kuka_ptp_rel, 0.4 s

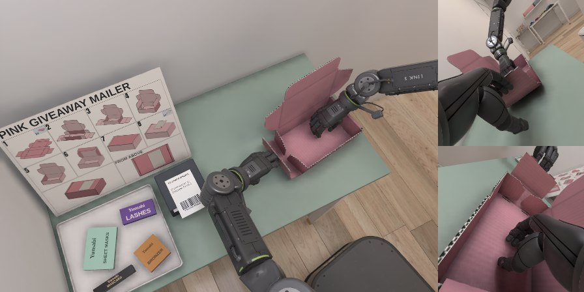R joints 82 17 -123 58 -31 35 108, 572 -39 795, -5 2 -100, 20 98 1, 29, tips 13 18 104, 18 60 106, 3 59 105, -10 61 102, -23 62 92. L joints 59 43 -71 56 136 -71 -96, 559 216 861, 2 -39 -92, -5 92 -40, 59, tips 12 -4 104, 18 -75 105, 3 -75 105, -11 -75 102, -23 -77 91. Torso joints 728. Base. Camera 372 501 1738, 34 -24 -91, -58 -81 0

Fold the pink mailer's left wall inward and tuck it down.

R: PTP_REL {A1 -0.05, A2 -0.04, A3 0.02, A4 -0.11, A5 0.01, A6 0.05, A7 -0.04}
R: GRIP(30.9)
R: SET_thumb({thumb_x 0.0, thumb_y 1.0, thumb_z 0.6})
R: SET_middle({middle_x 0.0, middle_y 0.9, middle_z 0.7})
L: PTP_REL {A1 -2.23, A2 -2.58, A3 2.24, A4 1.67, A5 0.46, A6 2.19, A7 0.69}
